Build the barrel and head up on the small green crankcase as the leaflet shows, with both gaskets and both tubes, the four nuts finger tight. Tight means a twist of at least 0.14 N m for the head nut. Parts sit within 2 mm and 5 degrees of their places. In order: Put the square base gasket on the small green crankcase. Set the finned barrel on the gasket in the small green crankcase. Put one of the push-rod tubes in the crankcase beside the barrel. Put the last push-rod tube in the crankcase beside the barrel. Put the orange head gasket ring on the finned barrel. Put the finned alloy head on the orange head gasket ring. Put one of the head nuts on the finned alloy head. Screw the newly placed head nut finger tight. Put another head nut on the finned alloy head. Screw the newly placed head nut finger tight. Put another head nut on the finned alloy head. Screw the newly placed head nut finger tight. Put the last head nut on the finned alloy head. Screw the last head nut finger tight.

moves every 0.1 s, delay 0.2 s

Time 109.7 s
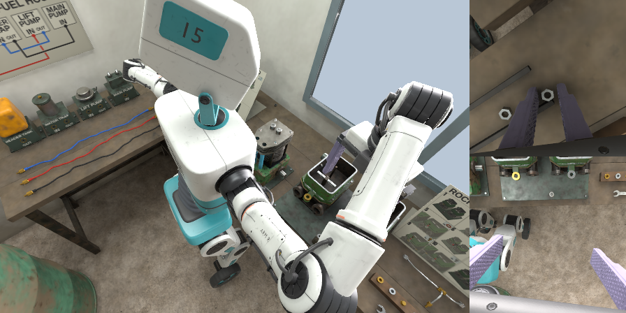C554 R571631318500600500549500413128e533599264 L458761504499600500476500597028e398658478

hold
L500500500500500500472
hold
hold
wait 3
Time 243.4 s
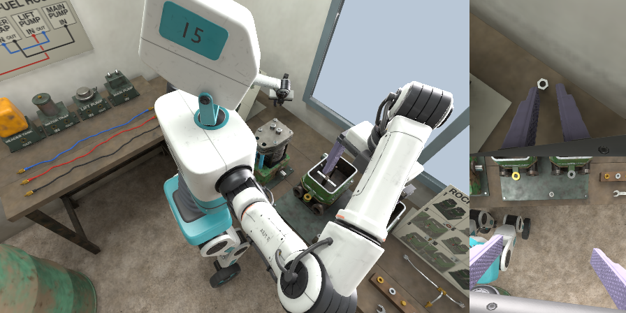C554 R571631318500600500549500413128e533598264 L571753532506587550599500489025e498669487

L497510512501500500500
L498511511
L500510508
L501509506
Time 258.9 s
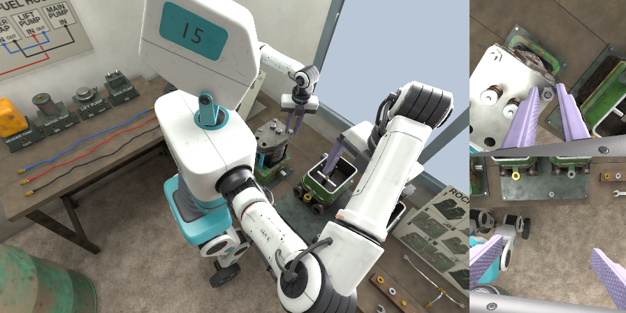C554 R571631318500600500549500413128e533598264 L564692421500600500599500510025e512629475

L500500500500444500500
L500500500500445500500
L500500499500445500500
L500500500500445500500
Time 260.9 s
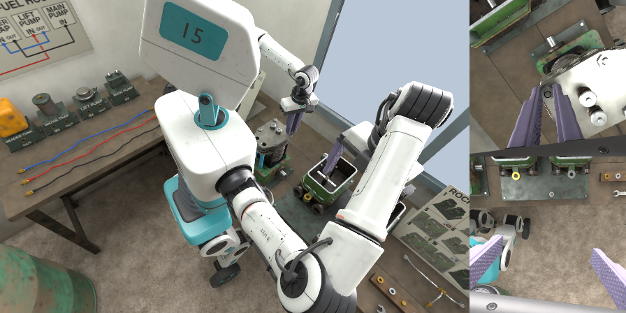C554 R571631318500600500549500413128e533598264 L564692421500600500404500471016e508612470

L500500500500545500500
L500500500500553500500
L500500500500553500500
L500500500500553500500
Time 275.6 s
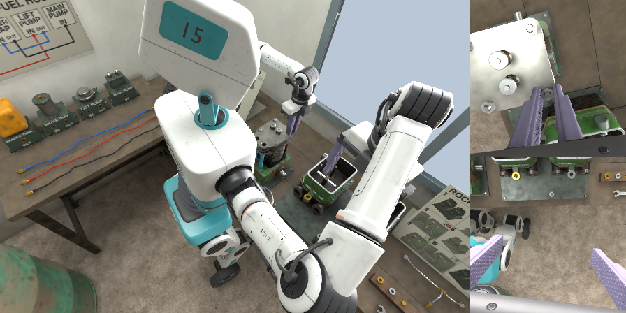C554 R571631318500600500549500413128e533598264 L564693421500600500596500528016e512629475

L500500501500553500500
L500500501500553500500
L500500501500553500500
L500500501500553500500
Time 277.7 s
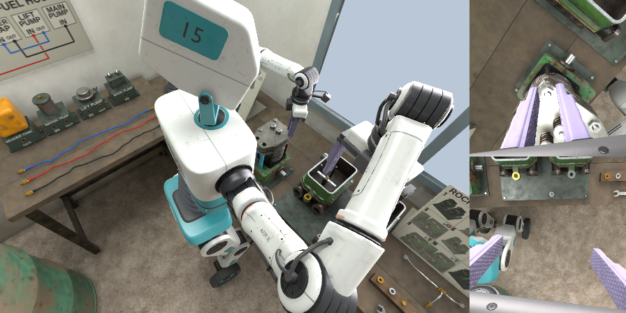C554 R571631318500600500549500413128e533598264 L564693421500600500511500401025e513635475

L500500500500445500500
L500500500500445500500
L500500500500444500500
L500500500500444500500e498490499
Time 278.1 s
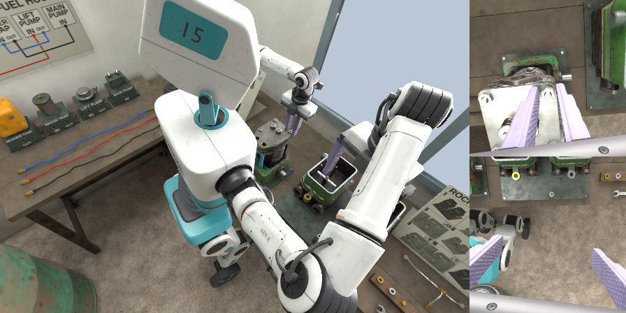C554 R571631318500600500549500413128e533598264 L564693421500600500581500441025e513633475

L500500500500445500500
L501499500500445500500
L500500500500445500500
L500500500500445500500
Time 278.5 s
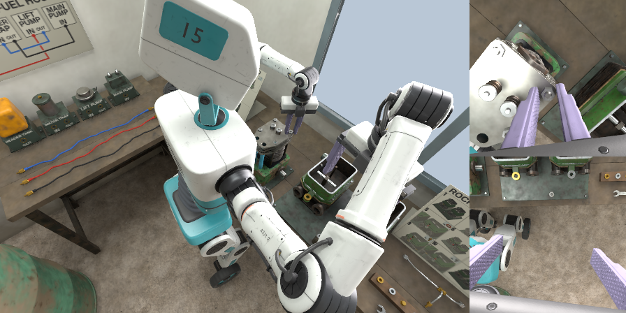C554 R571631318500600500549500413128e533598264 L564693421499600500595501531025e512630475

L500500500500445499500
L500500500500445499500
L500500500500445500500
L500499500500444500500
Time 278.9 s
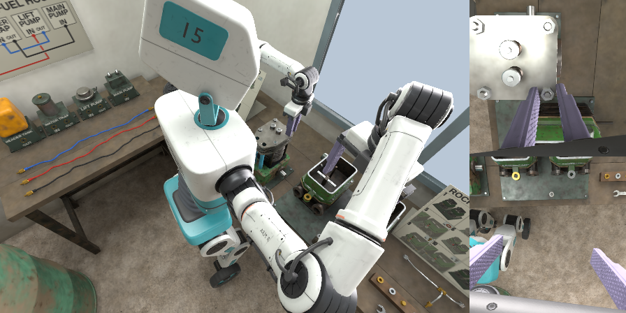C554 R571631318500600500549500413128e533598264 L564693421500600500550500586025e512627475

L500500500500444500500e498490498
L500500500500445500500
L500500500500445500500
L500500499500445500500
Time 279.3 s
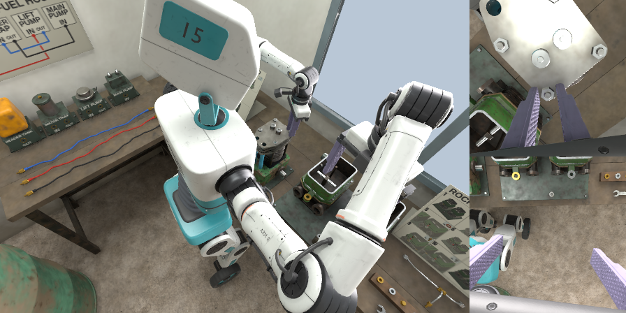C554 R571631318500600500549500413128e533598264 L564693421500600500469500595025e511623474

L500500500500445500500
L500500500500445500500e497487496
L500500501500445500500
L500500500500446500475
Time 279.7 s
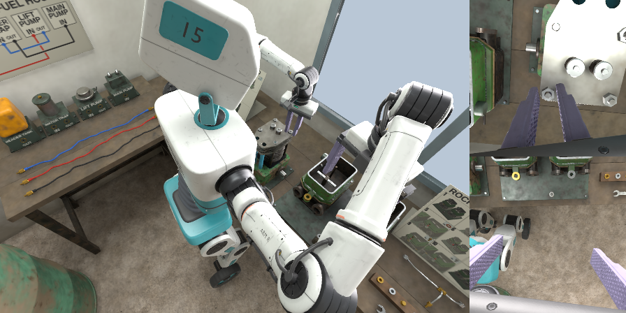C554 R571631318500600500549500413128e533598264 L564693421500600500405500531025e510619472

L500500500500456500500
L500499500500468500500
L500500500500483500500
hold
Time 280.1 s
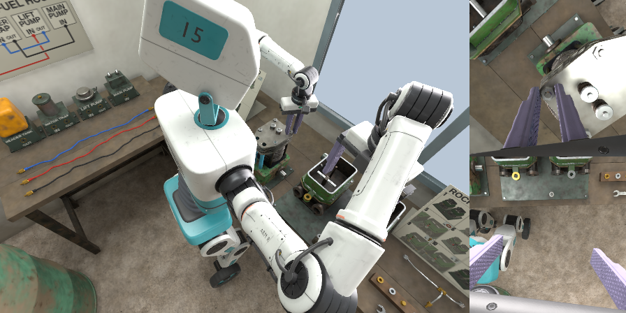C554 R571631318500600500549500413128e533598264 L564693421500600500403500476016e509615471

hold
L500500500
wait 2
L500500500500521500500
L500500500500543500500
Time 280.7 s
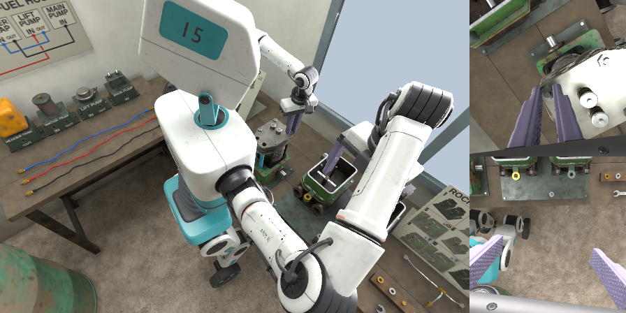C554 R571631318500600500549500413128e533598264 L564693421500600500404500472016e509614471

L500500500500551500500
L500500500500552500500
L500500500500552500500
L500500500500552500500
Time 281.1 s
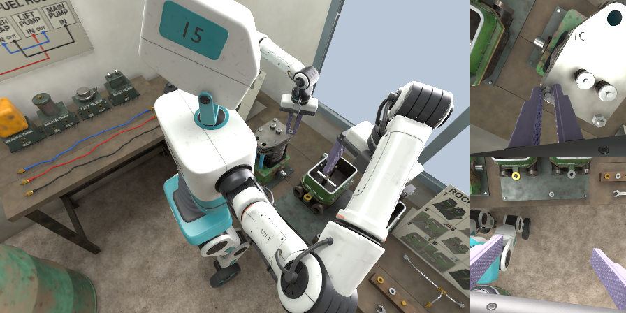C554 R571631318500600500549500413128e533598264 L564693421500600500409500541016e510619473

L500500500500552500500
L500500500500552500500e502507501
L500500500500552500500
L500500500500552500500
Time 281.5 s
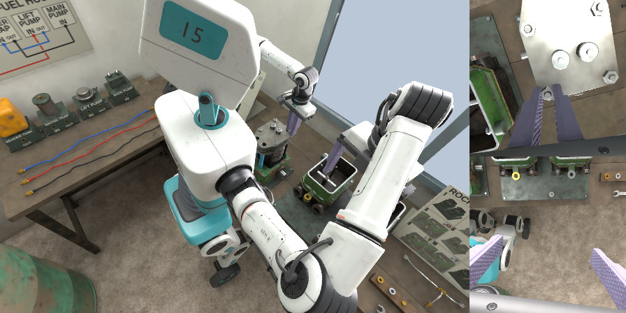C554 R571631318500600500549500413128e533598264 L564693421500600500465500594016e511623474

L500500500500552500500
L500500500500552500500
L500500500500551500500
L500500500500551500500
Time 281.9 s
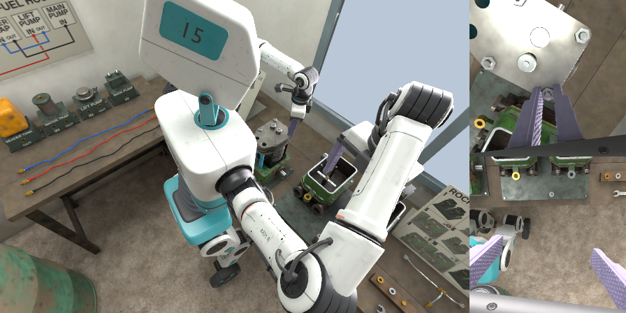C554 R571631318500600500549500413128e533598264 L564693421500600500550500587016e512627475

L500500500500552500500
L500500500500552500500e501503500
L500500501500552500500
L500500501500552500500
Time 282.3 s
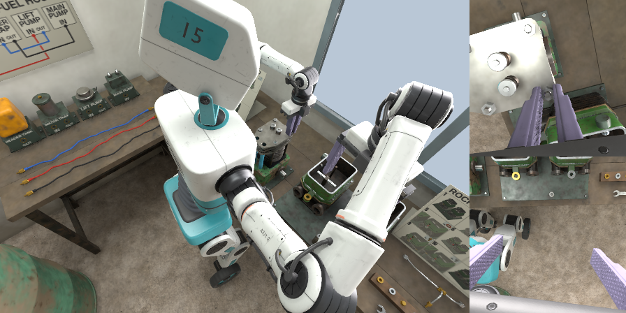C554 R571631318500600500549500413128e533598264 L564693421500600500593500536016e512630475

L500500501500552500500
L500500501500552500500
L500500501500552500500
L500500501500552500500
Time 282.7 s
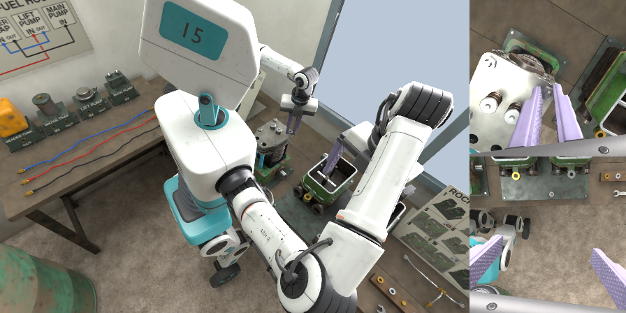C554 R571631318500600500549500413128e533598264 L564693421500600500591500459016e513633475

L500500500500552500500
L500500500500548500500
L500500500500531500500
hold
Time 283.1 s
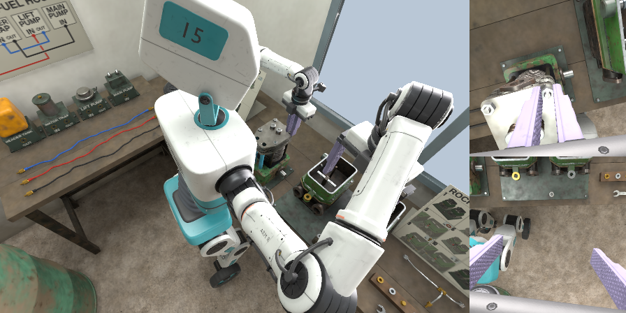C554 R571631318500600500549500413128e533598264 L564693421500600500539500408017e513636476

hold
hold
L500500500500501500515
L500500500500501500511
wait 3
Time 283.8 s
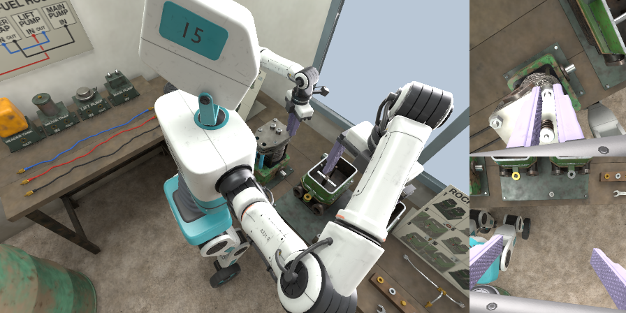C554 R571631318500600500549500413128e533598264 L564693421500600500529500404017e513636476

hold
hold
hold
L499488500500501500500
L497475498500502500500
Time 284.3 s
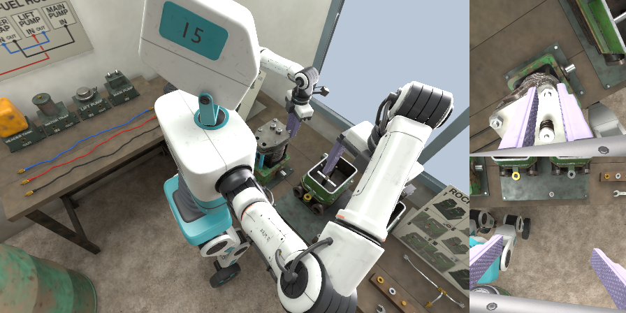C554 R571631318500600500549500413128e533598264 L564693421500600500529500404028e513636475

L488467490500504500500
L477469481501506500500e498479495
L467484473501506500500
L463503470500506500500
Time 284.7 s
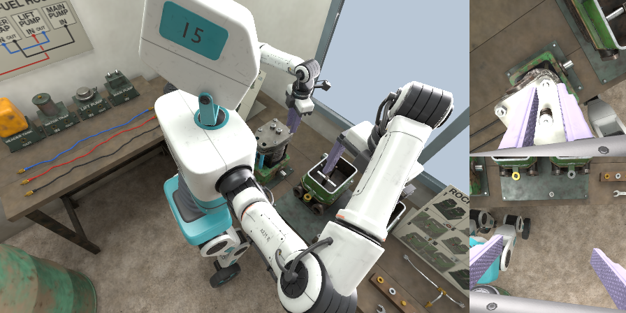C554 R571631318500600500549500413128e533598264 L560682418500600500524500403028e513629474

L473521478499506501500
L485531487499505501500
L493529494
L497521498
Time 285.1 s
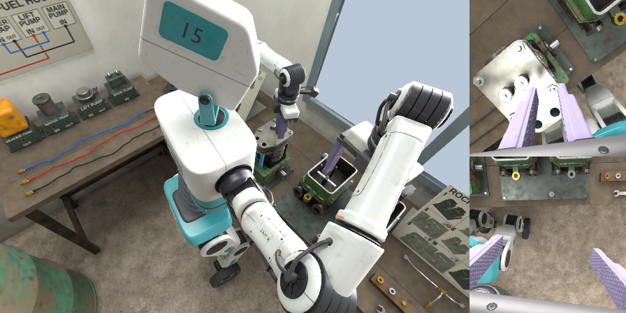C554 R571631318500600500549500413128e533598264 L548686408500600500515500401028e514631474

L500511500
L500503500500501500500
hold
L500500500
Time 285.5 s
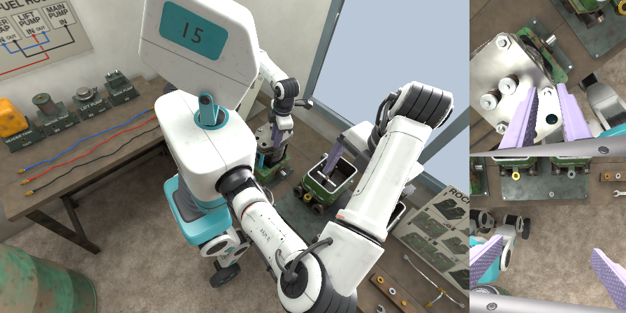C554 R571631318500600500549500413128e533598264 L546693407500600500514500401028e514634474

L501500500500500500472
hold
L500500500
hold
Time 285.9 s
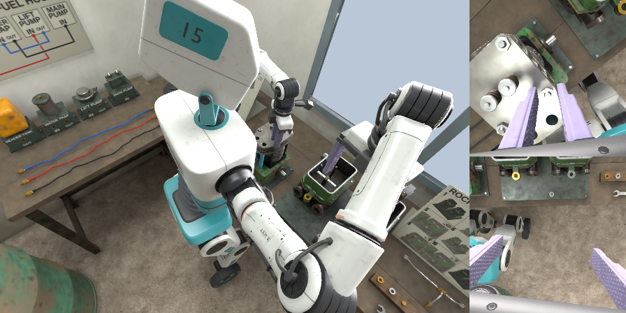C554 R571631318500600500549500413128e533598264 L547693407500600500513500401020e514634474

hold
hold
L500500500500518500500
L500500500500534500500
L500500500500526500500
